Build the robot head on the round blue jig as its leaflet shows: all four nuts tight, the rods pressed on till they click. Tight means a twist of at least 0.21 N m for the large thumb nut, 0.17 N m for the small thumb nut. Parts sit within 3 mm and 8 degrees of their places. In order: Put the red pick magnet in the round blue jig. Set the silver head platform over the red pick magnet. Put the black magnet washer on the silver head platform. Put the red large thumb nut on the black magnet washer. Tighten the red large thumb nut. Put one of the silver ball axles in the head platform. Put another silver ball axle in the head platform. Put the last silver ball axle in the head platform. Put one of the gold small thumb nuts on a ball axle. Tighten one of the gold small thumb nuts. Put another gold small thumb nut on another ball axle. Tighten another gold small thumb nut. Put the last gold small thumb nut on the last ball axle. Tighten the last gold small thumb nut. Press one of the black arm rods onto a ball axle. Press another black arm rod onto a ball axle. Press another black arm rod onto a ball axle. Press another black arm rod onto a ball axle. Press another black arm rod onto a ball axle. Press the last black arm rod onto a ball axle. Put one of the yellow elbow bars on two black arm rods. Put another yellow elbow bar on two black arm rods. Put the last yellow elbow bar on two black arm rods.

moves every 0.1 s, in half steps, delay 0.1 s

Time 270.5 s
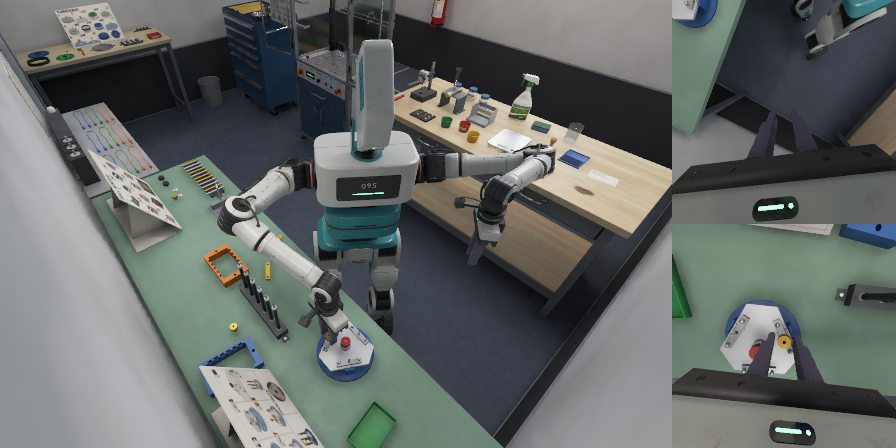C545 R493753376500600500424500565033e433658413 L602707417500600500518500598028e654654469

R500500500500392500500
R500500500500392500500
R500500500500392500500
R500502500498392499500
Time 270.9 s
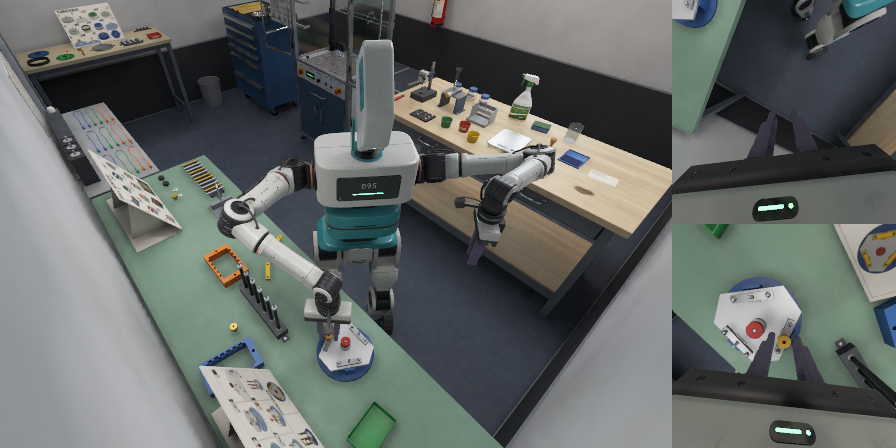C545 R493753376500600500401500489033e433661413 L602707417500600500518500598028e654654469

R500500500498392499500e494506501
R500500500500392500500
R500500500500390500500
R500500500500392500500
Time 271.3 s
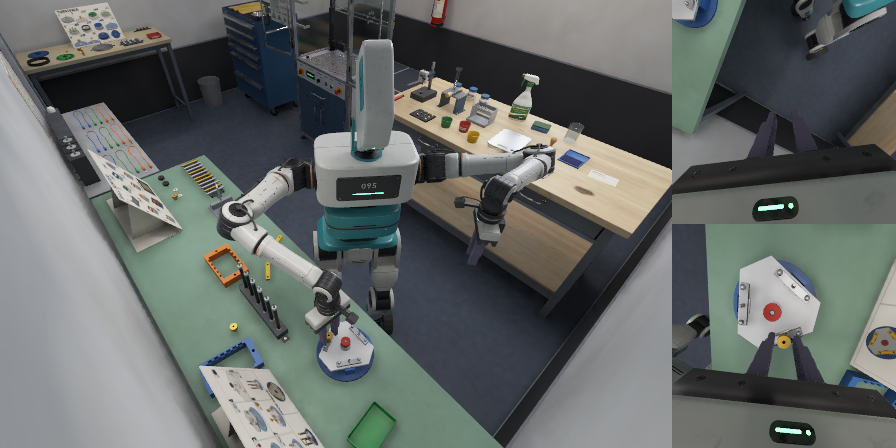C545 R493753376500600500441500420033e431663413 L602707417500600500518500598028e654654469

R500500500500392500500
R500500500500392500500e501506498
R500500500500392500500
R500500500500392500500
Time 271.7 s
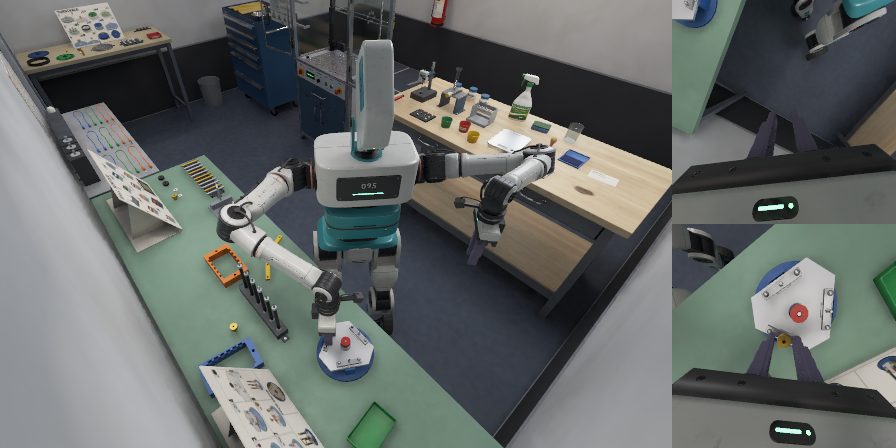C545 R493753376500600500518500402033e431665413 L602707417500600500518500598028e654654469

R500500500502392501500
R500500500502392501500e501506498
R500500500500392500500
R500500500500392500500
